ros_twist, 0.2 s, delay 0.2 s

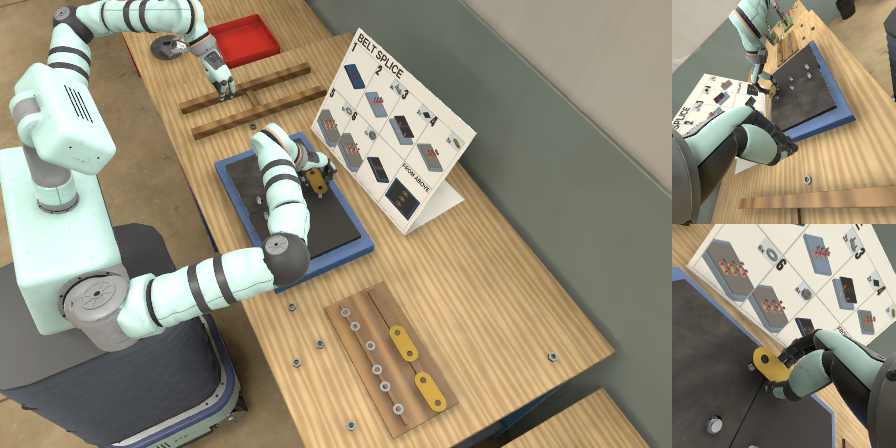R 590 -8 924, 1 -1 -100, 100 -4 1, 29, tips 13 19 105, 18 60 105, 4 61 105. L 471 271 1004, -1 1 -100, -42 91 1, 0, tips 11 -40 102, 18 -37 104, 3 -41 105. Base. Camera 290 -717 1887, 25 50 -83, 90 -44 0

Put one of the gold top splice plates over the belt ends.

right_twist: {linear: {x: 0.001, y: 0.000, z: -0.002}, angular: {x: 0.00, y: 0.00, z: 0.00}}
right_gripper: {position: 0.014}
right_thumb: {thumb_x: 0.000, thumb_y: 0.000, thumb_z: 0.000}
right_index: {index_x: 0.000, index_y: 0.000, index_z: 0.000}
right_middle: {middle_x: 0.000, middle_y: 0.000, middle_z: 0.000}
left_twist: {linear: {x: 0.000, y: 0.000, z: 0.000}, angular: {x: 0.00, y: 0.00, z: 0.00}}
left_gripper: {position: 0.000}
left_thumb: {thumb_x: 0.000, thumb_y: 0.000, thumb_z: 0.000}
left_index: {index_x: 0.000, index_y: 0.000, index_z: 0.000}
left_middle: {middle_x: 0.000, middle_y: 0.000, middle_z: 0.000}
cmd_vel: {linear: {x: 0.000, y: 0.000}, angular: {z: 0.00}}
